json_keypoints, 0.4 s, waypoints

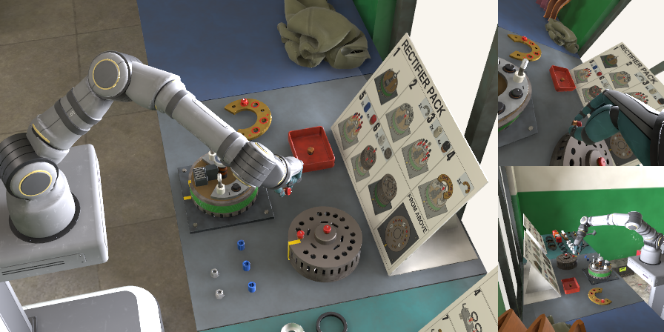R 557 -113 122, 0 4 -100, 84 55 2, 4, tips 13 27 104, 13 50 105, 5 38 53. Base. Camera 315 -1001 1279, 12 64 -76, 98 -21 -2
{"arm": {"points": [557.6, -117.6, 242.1, 547.4, -119.3, 121.9, 567.6, -106.0, 122.4], "thumb": [13.2, 27.4, 104.0], "index": [13.3, 50.4, 104.9], "middle": [5.4, 38.1, 53.1]}, "base": [0.0, 0.0, 0.000]}

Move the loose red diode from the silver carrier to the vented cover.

{"arm": {"points": [576.6, -128.6, 219.8, 568.7, -131.7, 99.7, 586.3, -122.2, 99.9], "thumb": [13.5, 34.2, 102.0], "index": [14.3, 43.7, 102.8], "middle": [5.4, 38.2, 53.0]}}
